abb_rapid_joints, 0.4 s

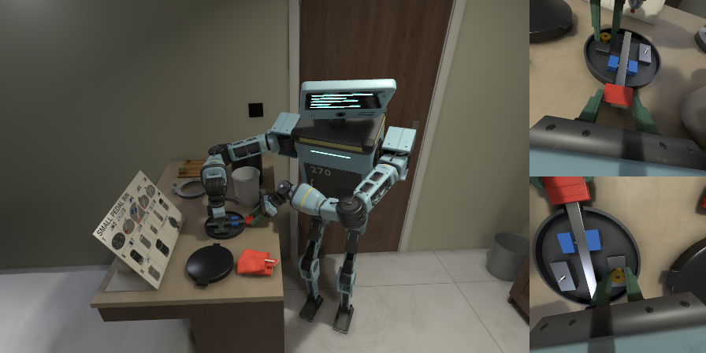R joints 86 59 -66 101 -102 94 86, 487 -356 928, 0 0 -100, 74 68 0, 23. L joints 91 -11 -100 96 25 -62 69, 365 -271 917, 45 -62 -64, -81 -58 0, 49. Torso joints 454. Base. Camera 1295 359 1773, -75 -44 -50, -49 87 -5
T_ROB_R: MoveAbsJ [85.7,59.2,-66.1,100.6,-101.9,94.2,85.7], vmax, fine, tool0;
T_ROB_R: g_MoveTo 23.0;
T_ROB_L: MoveAbsJ [91.3,-11.5,-99.7,95.9,24.6,-61.7,68.6], vmax, fine, tool0;
T_ROB_L: g_MoveTo 48.9;
Set_torso [453.7];
Set_base [0.0,0.0,0.0];

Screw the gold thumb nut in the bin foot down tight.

T_ROB_R: MoveAbsJ [84.2,58.8,-63.9,101.0,-103.1,95.4,140.8], vmax, fine, tool0;
T_ROB_R: g_MoveTo 0.5;
T_ROB_L: g_MoveTo 39.3;
Set_base [0.1,0.1,0.0];
